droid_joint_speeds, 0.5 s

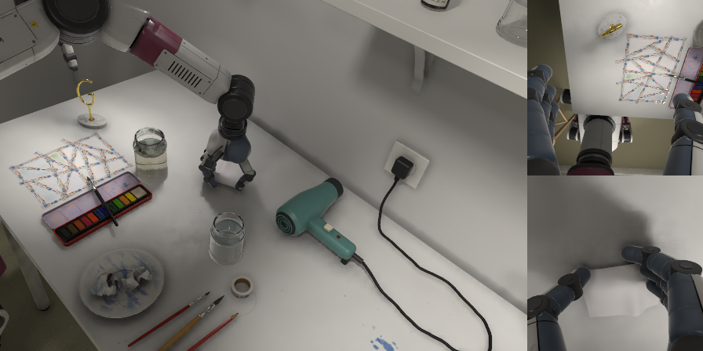R joints 138 -2 -43 70 -128 61 19, 704 -428 759, 0 5 -100, -39 92 5, 54, tips 0 -37 144, 23 16 143, 0 35 146, -23 44 146. L joints 148 7 84 94 120 87 -6, 525 -56 976, 0 0 -100, 0 -100 0, 126, tips 0 76 145, 23 -74 147, 0 -74 147, -23 -74 147. Torso joints 67. Camera 174 -947 1481, 58 45 -68, 69 -71 13

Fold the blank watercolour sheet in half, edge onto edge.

[0.00, 0.00, -0.01, -0.01, 0.00, 0.01, 0.01, 0.74, 0.000, 0.000, 0.000, 0.000, -0.003, -0.002, 0.000, -0.002, 0.000, 0.000, -0.004, -0.001, 0.00, 0.00, 0.00, 0.00, 0.00, 0.00, 0.00, 0.00, 0.000, 0.000, 0.000, 0.000, 0.000, 0.000, 0.000, 0.000, 0.000, 0.000, 0.000, 0.000, 0.001]
